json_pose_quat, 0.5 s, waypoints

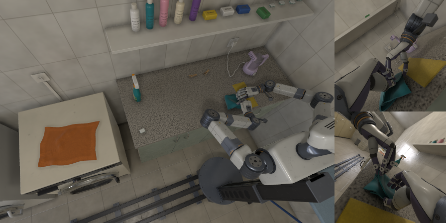R 527 -151 42, 7 49 -87, 12 86 49, 34, tips 15 22 124, 21 72 125, 4 72 125, -12 72 121, -28 75 109. L 471 -119 73, 54 -20 -82, -77 28 -57, 0, tips 15 -39 125, 22 -50 126, 4 -53 126, -13 -47 122, -28 -49 110. Base. Camera 123 729 1196, 37 -23 -90, -34 -94 10
{"right": {"position": [0.527, -0.151, 0.042], "rotation": [0.020, 0.066, 0.964, 0.255], "gripper": 0.034, "thumb": [0.015, 0.022, 0.124], "index": [0.021, 0.072, 0.125], "middle": [0.004, 0.072, 0.125], "ring": [-0.012, 0.072, 0.121], "little": [-0.028, 0.075, 0.109]}, "left": {"position": [0.471, -0.119, 0.073], "rotation": [0.172, -0.549, 0.780, -0.247], "gripper": 0.000, "thumb": [0.015, -0.039, 0.125], "index": [0.022, -0.050, 0.126], "middle": [0.004, -0.053, 0.126], "ring": [-0.013, -0.047, 0.122], "little": [-0.028, -0.049, 0.110]}, "base": [0.000, 0.000, 0.000]}

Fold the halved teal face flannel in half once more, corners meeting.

{"right": {"position": [0.545, -0.130, 0.046], "rotation": [0.022, 0.076, 0.963, 0.257], "index": [0.021, 0.071, 0.125]}, "left": {"position": [0.471, -0.118, 0.071], "thumb": [0.019, -0.076, 0.107], "index": [0.018, -0.031, 0.116], "middle": [0.005, -0.042, 0.120], "ring": [-0.013, -0.048, 0.121]}}
